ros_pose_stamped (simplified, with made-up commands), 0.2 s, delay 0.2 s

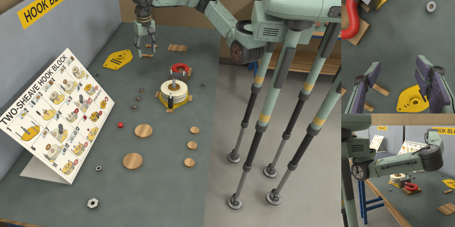R 687 -26 975, 0 0 -100, 78 62 0, 64. Base. Camera 370 1048 1603, 13 -72 -68, -98 -18 0
pose: {position: {x: 0.6871, y: -0.0265, z: 0.9749}, orientation: {x: 0.433, y: 0.901, z: 0.001, w: 0.002}}
gripper: {position: 0.0640}
base: {forward: 0.0000, left: 0.0000, turn_left: 0.000}

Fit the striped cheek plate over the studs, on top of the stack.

pose: {position: {x: 0.6875, y: -0.0263, z: 0.9744}, orientation: {x: 0.433, y: 0.901, z: 0.001, w: 0.002}}
base: {forward: 0.0275, left: -0.0766, turn_left: 0.003}
